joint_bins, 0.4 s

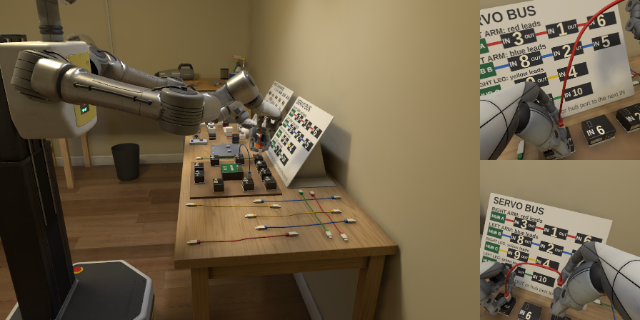R joints 73 37 -71 96 46 -60 93, 747 24 950, 0 41 -91, 100 -5 -2, 0, tips 18 40 122, 19 63 123, 7 49 68, -12 47 60. L joints 54 48 -66 95 43 -46 79, 746 151 826, 0 -40 -91, -100 -6 2, 0, tips 18 -39 122, 19 -62 123, 7 -48 68, -11 -47 60. Torso joints 679. Base. Camera 494 -1168 1285, 12 93 -35, 99 -12 1

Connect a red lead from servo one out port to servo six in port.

128 128 128 128 128 128 128 0 128 128 127 128 128 128 128 128 128 128 128 128 124 126 130 128 119 126 135 0 128 128 128 128 128 128 128 128 128 128 128 128 128 128 128 128
